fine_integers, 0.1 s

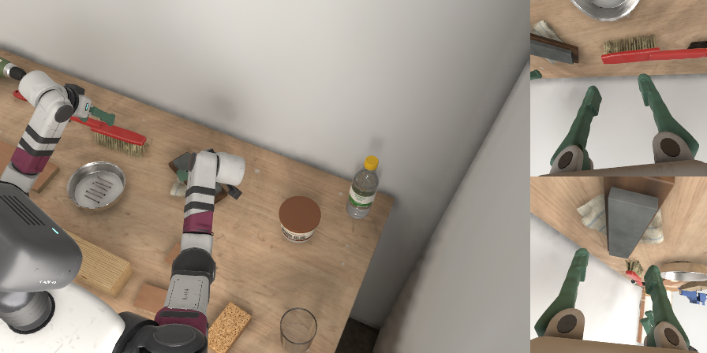R 607 65 90, 34 60 -72, -87 50 1, 89. L 563 322 200, 50 -8 -86, -12 98 -16, 60. Camera -79 -420 1213, 53 23 -81, 42 -91 2
60717,6477,9029,-12195,21130,5000,8910,56345,32153,19954,-2209,26145,-1744,6033

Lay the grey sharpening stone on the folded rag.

59233,2989,11427,-11680,21705,5153,9509,56325,32092,20000,-2207,26137,-1728,6033
